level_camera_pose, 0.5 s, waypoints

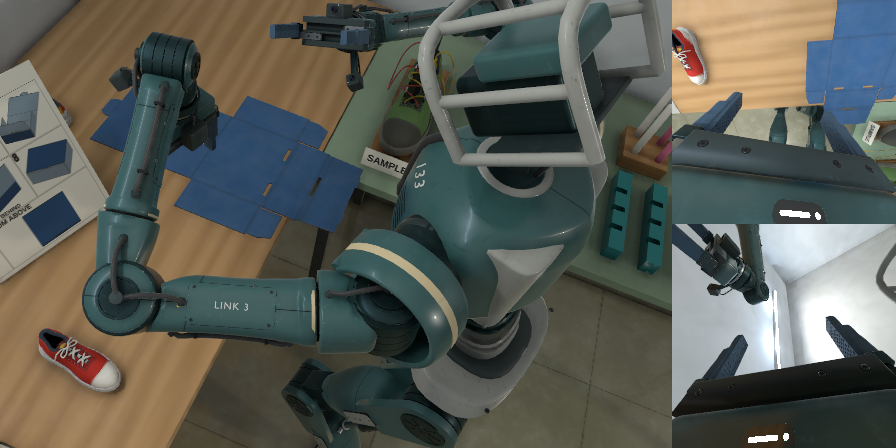R 47 632 754, -51 -49 -71, 86 -34 -38, 110. L -134 778 603, 0 100 0, 61 0 79, 110. Base. Camera 1838, 11 83 55, 99 -13 0
R512658438449451429586466462110 L467694401500600500561500579110 B500500500

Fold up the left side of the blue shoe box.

R486690460407492465516404478110 L467695401
